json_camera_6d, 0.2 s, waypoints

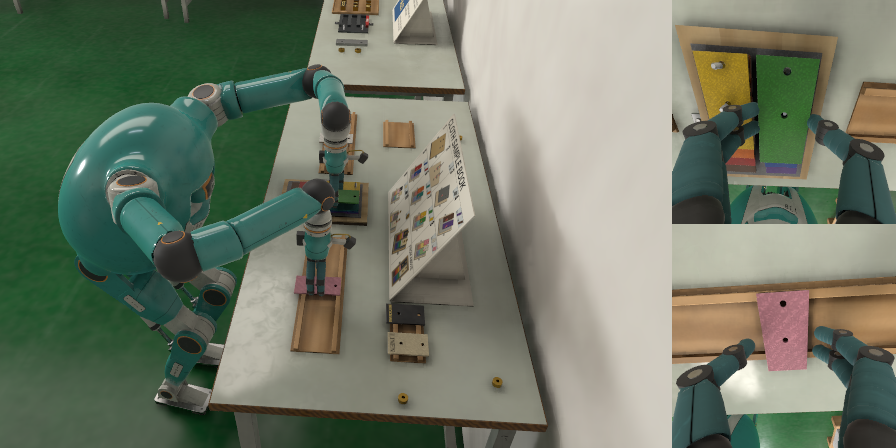R -42 123 1295, -2 77 64, -7 64 -77, 65, tips 0 -41 145, 12 41 146, -12 40 146. L -1 -81 1507, 0 77 64, -6 64 -77, 51, tips 0 34 145, 12 -34 147, -12 -34 147. Base. Camera 1813, 1 -77 -64
{"right": {"position": [-0.042, 0.123, 1.295], "rotation": [0.998, 0.057, -0.040, -0.067, 0.636, -0.769], "gripper": 0.065, "thumb": [0.000, -0.041, 0.145], "index": [0.012, 0.041, 0.146], "middle": [-0.012, 0.040, 0.146]}, "left": {"position": [-0.001, -0.081, 1.507], "rotation": [0.998, 0.037, -0.042, -0.056, 0.639, -0.767], "gripper": 0.051, "thumb": [0.000, 0.034, 0.145], "index": [0.012, -0.034, 0.147], "middle": [-0.012, -0.034, 0.147]}, "base": [0.000, 0.000, 0.000]}

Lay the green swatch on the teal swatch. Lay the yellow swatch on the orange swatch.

{"right": {"position": [-0.042, 0.123, 1.295], "rotation": [0.998, 0.056, -0.040, -0.067, 0.636, -0.768], "gripper": 0.065, "thumb": [0.000, -0.041, 0.145], "index": [0.012, 0.041, 0.146], "middle": [-0.012, 0.040, 0.146]}, "left": {"position": [-0.001, -0.079, 1.509], "rotation": [0.998, 0.037, -0.042, -0.056, 0.639, -0.767], "gripper": 0.036, "thumb": [0.000, 0.023, 0.143], "index": [0.012, -0.024, 0.145], "middle": [-0.012, -0.025, 0.145]}, "base": [0.000, 0.000, 0.000]}
